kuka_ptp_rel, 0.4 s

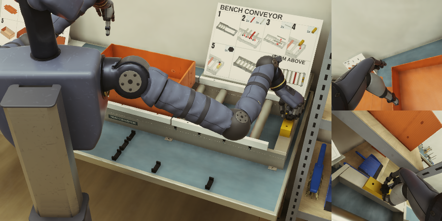R joints -20 61 33 82 25 -95 86, 289 -757 123, 0 0 -100, -38 -92 0, 14, tips 9 28 124, 20 68 126, 6 45 70, -10 42 62, -22 41 56. L joints 73 -7 -51 80 25 -108 55, 587 -86 334, 0 0 -100, -100 0 0, 96, tips 15 12 123, 21 -106 124, 4 -106 125, -13 -107 122, -28 -104 102. Torso joints 760. Base. Camera -959 -361 1132, 78 3 -62, 3 -100 -2

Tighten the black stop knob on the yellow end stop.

R: PTP_REL {A1 0.07, A2 0.03, A3 -0.09, A4 -0.10, A5 0.02, A6 0.05, A7 0.00}
R: GRIP(20.4)
R: SET_thumb({thumb_x -1.9, thumb_y -14.3, thumb_z 2.3})
R: SET_index({index_x -2.0, index_y 14.5, index_z 2.7})
L: PTP_REL {A1 0.01, A2 -0.04, A3 -0.02, A4 -0.09, A5 -0.01, A6 0.04, A7 -0.01}
